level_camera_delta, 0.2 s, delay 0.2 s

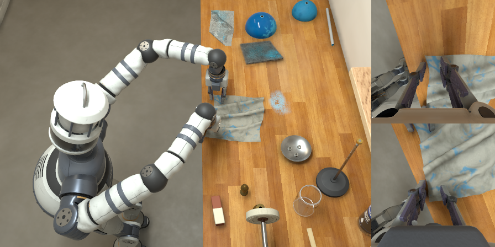R -2 1235 737, 6 95 31, 91 8 -41, 34. L 31 1239 889, 0 100 0, 99 0 -15, 34. Camera 1261, -7 85 52, 100 8 0

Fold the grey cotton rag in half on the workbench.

R499505500500500500500 L500506500500500499500
